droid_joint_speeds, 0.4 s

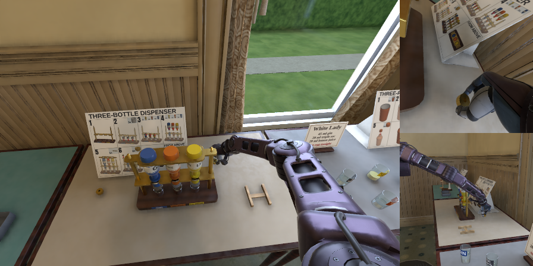R joints 60 42 -98 49 122 -22 -43, 581 -300 37, 0 0 -100, 90 43 0, 12, tips 13 21 104, 13 56 105, 5 37 55, -8 34 49, -18 33 45. Torso joints 742. Base. Head -23 43. Camera 128 -35 708, 67 -28 -68, -39 -92 0

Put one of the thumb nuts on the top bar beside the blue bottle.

[0.01, 0.01, -0.01, 0.02, -0.02, 0.00, 0.02, 1.00, 0.000, 0.000, 0.000, 0.000, 0.000, 0.000, 0.000, 0.002, -0.004, 0.000, 0.004, -0.005, -0.002, 0.005, -0.005, 0.000, 0.000, 0.000, 0.000, 0.00, 0.00]
